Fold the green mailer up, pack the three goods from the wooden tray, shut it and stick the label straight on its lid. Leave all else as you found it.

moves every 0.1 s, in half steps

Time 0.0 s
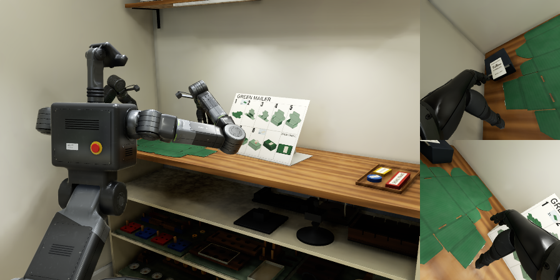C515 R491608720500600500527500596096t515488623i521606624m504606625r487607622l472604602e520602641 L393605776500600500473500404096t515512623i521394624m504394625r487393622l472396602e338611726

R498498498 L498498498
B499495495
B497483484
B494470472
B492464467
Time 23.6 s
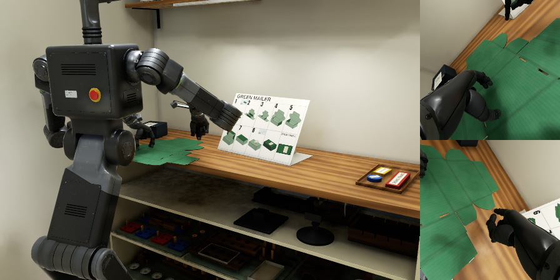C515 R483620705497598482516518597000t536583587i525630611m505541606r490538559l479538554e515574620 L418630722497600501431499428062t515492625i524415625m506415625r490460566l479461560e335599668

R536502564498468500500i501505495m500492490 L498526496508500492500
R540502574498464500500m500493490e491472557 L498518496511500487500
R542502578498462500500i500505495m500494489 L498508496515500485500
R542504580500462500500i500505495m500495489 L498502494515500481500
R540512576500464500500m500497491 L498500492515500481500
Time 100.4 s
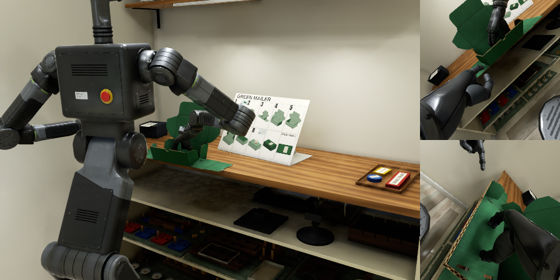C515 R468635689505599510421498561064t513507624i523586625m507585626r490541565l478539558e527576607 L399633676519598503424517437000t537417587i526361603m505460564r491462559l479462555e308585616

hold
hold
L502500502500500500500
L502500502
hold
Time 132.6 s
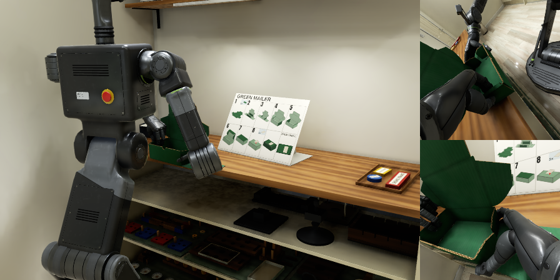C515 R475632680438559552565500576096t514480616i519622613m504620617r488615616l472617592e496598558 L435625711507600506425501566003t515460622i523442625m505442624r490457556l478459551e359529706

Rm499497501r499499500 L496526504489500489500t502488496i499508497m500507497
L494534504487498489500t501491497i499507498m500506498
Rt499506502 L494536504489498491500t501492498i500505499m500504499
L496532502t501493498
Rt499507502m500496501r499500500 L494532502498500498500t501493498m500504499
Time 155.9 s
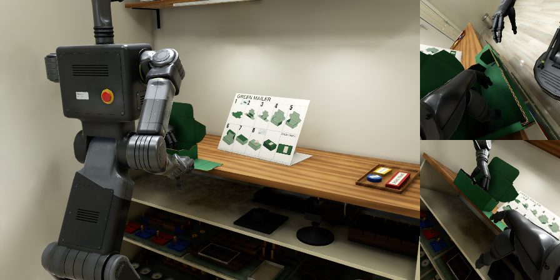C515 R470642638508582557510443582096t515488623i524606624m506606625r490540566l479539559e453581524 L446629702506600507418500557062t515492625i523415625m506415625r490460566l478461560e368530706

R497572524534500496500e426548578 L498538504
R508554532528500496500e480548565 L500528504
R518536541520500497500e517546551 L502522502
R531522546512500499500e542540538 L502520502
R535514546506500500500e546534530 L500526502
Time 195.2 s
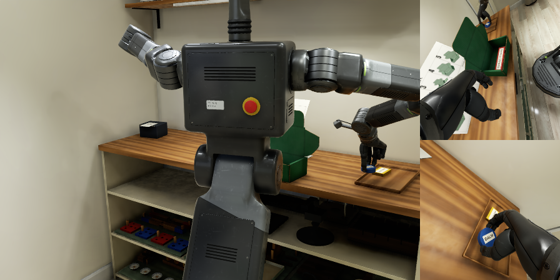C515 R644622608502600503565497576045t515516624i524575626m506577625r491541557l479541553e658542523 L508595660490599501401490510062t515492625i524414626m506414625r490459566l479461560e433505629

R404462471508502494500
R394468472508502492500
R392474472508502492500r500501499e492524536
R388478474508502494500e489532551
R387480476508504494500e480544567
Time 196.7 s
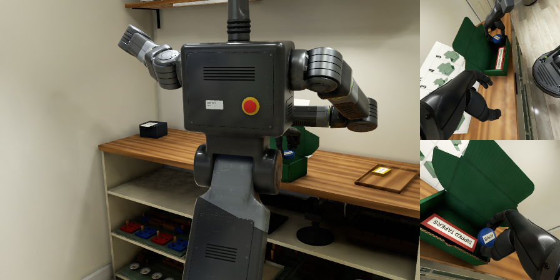C515 R572612625514598514566480572045t516516624i524575626m506577625r490542556l478542551e625567573 L507595660490599501401490510062t515492625i524414626m506414625r490459566l479461560e433505629

R461502550498500504500
R485500519
hold
hold
R502498496
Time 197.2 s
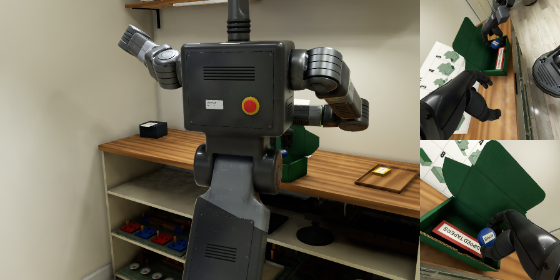C515 R568613630513598514566481572045t516516624i524575626m506577625r490542556l478542551e619568577 L507595660490599501401490510062t515492625i524414626m506414625r490459566l479461560e433505629

hold
hold
R502500498
hold
hold
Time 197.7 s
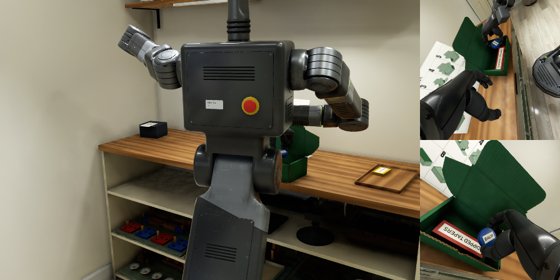C515 R568613630513598514566481572045t516516624i524575626m506577625r490542556l478542551e619568577 L507595660490599501401490510062t515492625i524414626m506414625r490459566l479461560e433505629

hold
hold
R504522502490500509500
R508546506483500515500
R512556505481500517500
R508550506485500515500
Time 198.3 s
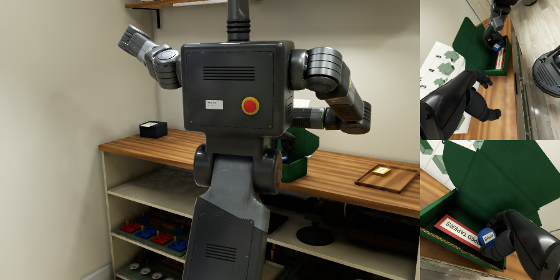C515 R569620631505600505567493574045t516516624i524575626m506577625r490542556l478542551e621570574 L507595660490599501401490510062t515492625i524414626m506414625r490459566l479461560e433505629

R504540502491500511500e504506492
R502532500494500506500
R500522500
R500518498t500519497m500490497r500501500
R500508498
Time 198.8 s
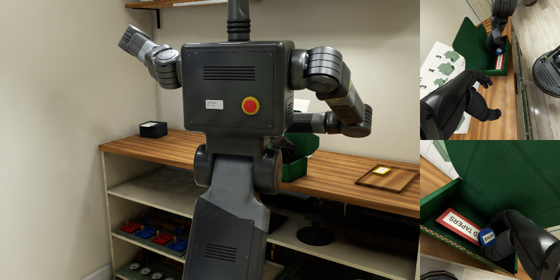C515 R569628631500600499567500574045t515516624i524575626m506577625r490542556l478542551e620572573 L507595660490599501401490510062t515492625i524414626m506414625r490459566l479461560e433505629

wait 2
R502498498t500510499i499496499m500495499
R502496498t501500500i500501500m500499500
Rt500499500m500501500
Rt500499500i500502500m500502500
Rt500499500i500502500m500502500
Rt500498500i500503500m500503500
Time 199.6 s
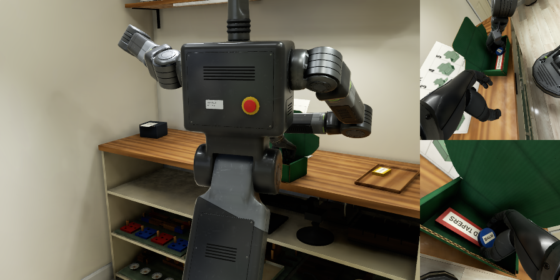C515 R569629631500600499567500574050t515513625i524577625m506579626r490543556l478542551e620572573 L507595660490599501401490510062t515492625i524414626m506414625r490459566l479461560e433505629

Rt500494500i500508500m500506500r500498503l500499503
Rt500496500i500507500r500499503
Rr500498506l501498506
R500494498502500500500i500501500r500500504
R500468494508500494500r500499503l500500503
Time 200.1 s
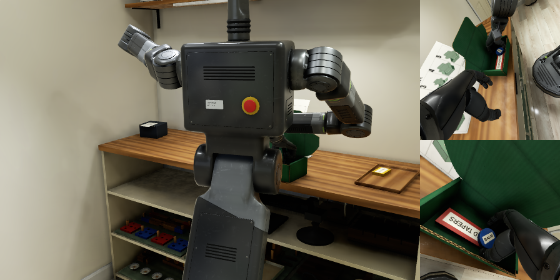C515 R569628631501600500568499574060t515509625i524584626m507584625r490541562l479539557e620572573 L507595660490599501401490510062t515492625i524414626m506414625r490459566l479461560e433505629

R499438486513500487500r500500502l500500502
R508424466519500483500r500500502l500500502e512480507
R523426445521502481500r500500502e526480497
R542448428517508485500r500500502e535486480
R554470421509514489500e544452496
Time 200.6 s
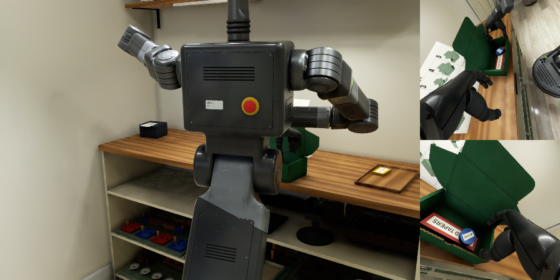C515 R575613620514598515568479570060t515509625i524584626m507585625r490541565l478540559e625568572 L507595660490599501401490510062t515492625i524414626m506414625r490459566l479461560e433505629

R568490420504522496500r500499501e547406517
R582496427500530500500e549396515
R593502437496536502500e550420491
R595506447494540504500e554456461
R596506455494542506500e555478441
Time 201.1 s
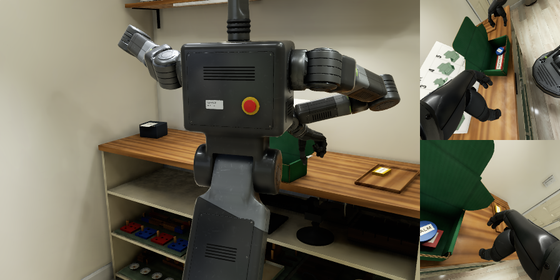C515 R596613605516598510585481549060t515509625i524584626m506585625r490540566l478540559e638550570 L507595660490599501401490510062t515492625i524414626m506414625r490459566l479461560e433505629

R594504463494542508500e550488433
R589504477494542508500e543488440
R582504496496542506500e531492452
R577504508498542506500e520490467
R571504514500540506500
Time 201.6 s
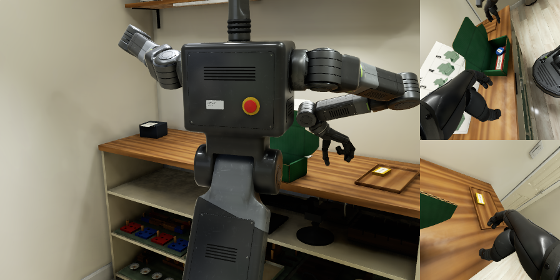C515 R617614602512599502598488515060t515509625i524584626m506585625r490540566l478540559e648547557 L507595660490599501401490510062t515492625i524414626m506414625r490459566l479461560e433505629

R571502518500540506500
R571502518500542506500
R573504518500542506500
R575506518500540506500
R575508524500540504500
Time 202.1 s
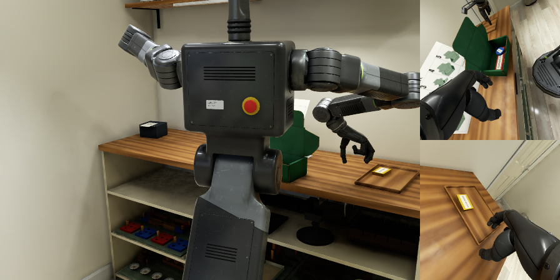C515 R635616607506600498598493480060t515509625i524584626m506585625r490540566l478540559e650546552 L507595660490599501401490510062t515492625i524414626m506414625r490459566l479461560e433505629

R574510534502540504500e493498516
R572512540502542504500
R570512542502542504500
R570516542502540504500
R575518546504538502500
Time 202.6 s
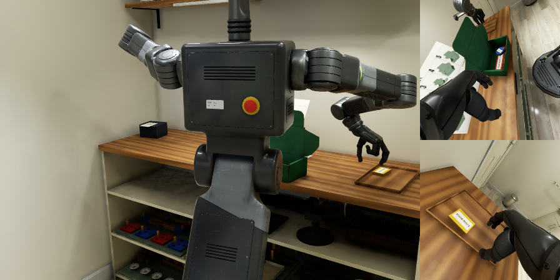C515 R654620618502600498584498446060t515509625i524584626m506585625r490540566l478540559e647547559 L507595660490599501401490510062t515492625i524414626m506414625r490459566l479461560e433505629

R569520546504534502500
R561524547502528502500
R553528545502524502500
R538522532502516500500
hold
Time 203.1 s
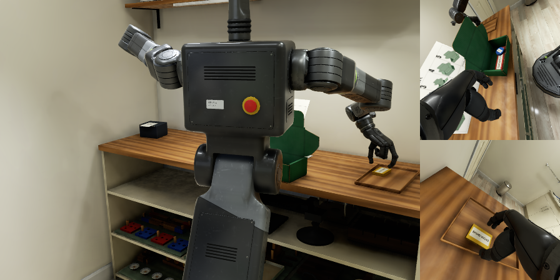C515 R667626628499600499571500429060t515509625i524584626m506585625r490540566l478540559e635552573 L507595660490599501401490510062t515492625i524414626m506414625r490459566l479461560e433505629

hold
hold
hold
R510512499m500499500
R516526501t500505500i500498500m500497500
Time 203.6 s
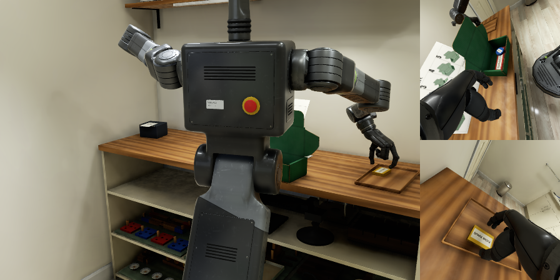C515 R667627628500600500571500430060t515509625i524584626m506584625r490540566l478540559e633552574 L507595660490599501401490510062t515492625i524414626m506414625r490459566l479461560e433505629

R512528501500498500500t500501500m500499500
R504522500t500505500i500498500m500497500
R500520498t500499500i500500499m500501500
R500518498i500501500
R500510498i500501500m500501500
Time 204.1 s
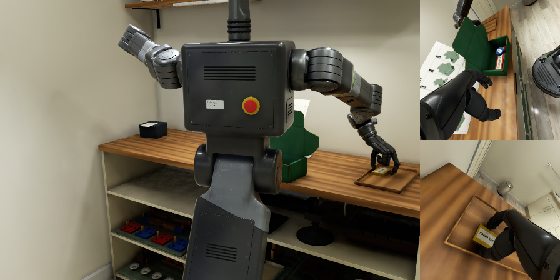C515 R669634629500600500572500430057t515512625i524583625m506583625r490540566l478540559e629556577 L507595660490599501401490510062t515492625i524414626m506414625r490459566l479461560e433505629

R498504500
hold
hold
Rt500498500
Rt500504500i500495500m500495500
R498498498t500505500
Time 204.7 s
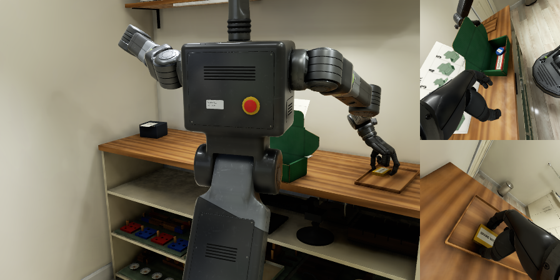C515 R669634629500600500572500430053t515513625i524581625m506581625r490540566l478540559e628556577 L507595660490599501401490510062t515492625i524414626m506414625r490459566l479461560e433505629

Ri500495500m500495500
Rt500504500i500495500m500495500
Rt500504500i500495500m500495500
Rt500504500i500495500m500495500
R500498496t500505500i500495500m500495500
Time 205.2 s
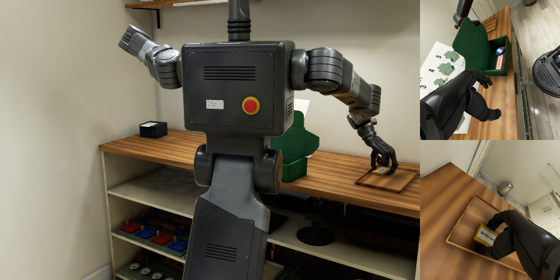C515 R669634629500600500572500430043t515516625i524575625m506575626r490540566l478540559e628556577 L507595660490599501401490510062t515492625i524414626m506414625r490459566l479461560e433505629

Rt500502500i500499500m500499500
Rt500509498i500497499m500497498r500500499
R500496498t501516497i499494499m500494498r500500497l500500497
R498480498t501520496i499491498m499491497l501500497
R496460496r500500497
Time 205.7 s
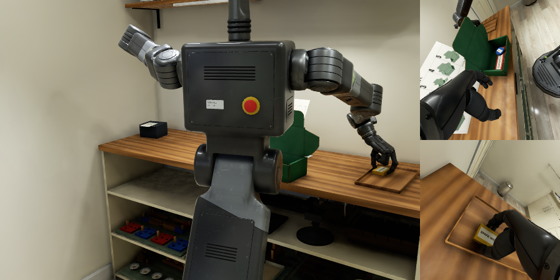C515 R669632629500600499572500430040t515519624i524574625m506574625r490540563l479540557e629556577 L507595660490599501401490510062t515492625i524414626m506414625r490459566l479461560e433505629

R483446485500496500500t501519496i499489498m500490497r500500497l501501498e552466465
R466442472500490498500i499490498l500500498
R445450455498482498500r500500497l500500498
R433460446498474498500r500500497l500500498
R427470442498468498500
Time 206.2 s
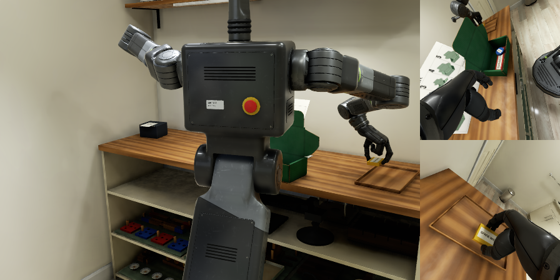C515 R657620620502600499581498441040t515519624i524573625m507573625r490540559l479540553e643548563 L507595660490599501401490510062t515492625i524414626m506414625r490459566l479461560e433505629

R427478446498464498500r500501498l500501498
R427484452496462496500e524486463
R430488458496460496500e517488473
R428486460498460496500t502519496m499490498r499501499l500501499e513488479
R428488460498460496500
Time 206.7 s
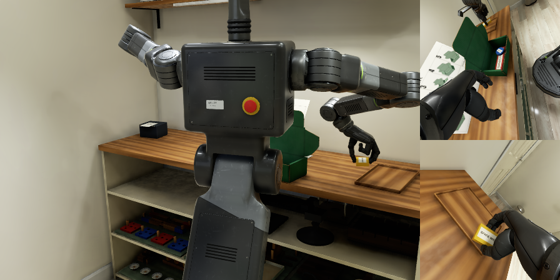C515 R640617609506600499596494472040t515519624i524573625m506573625r490541557l478541552e650545554 L507595660490599501401490510062t515492625i524414626m506414625r490459566l479461560e433505629

R428488464498460496500
R428490470498460496500r500502499
R427492476500460496500
R427494480500460494500
R427494482500460494500
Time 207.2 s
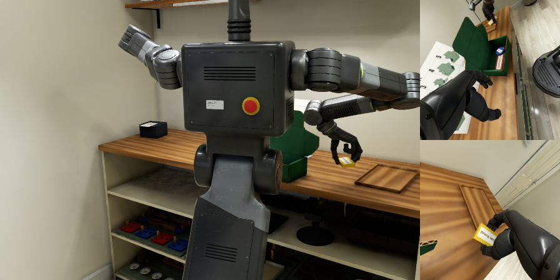C515 R621615603511599501599489507039t515519624i523573625m506573625r490543556l478542551e649546554 L507595660490599501401490510062t515492625i524414626m506414625r490459566l479461560e433505629

R429490482500462494500e487504525
R427490484502460494500e482502533
R425492490502460494500
R416494509502460494500
R411494527502462494500
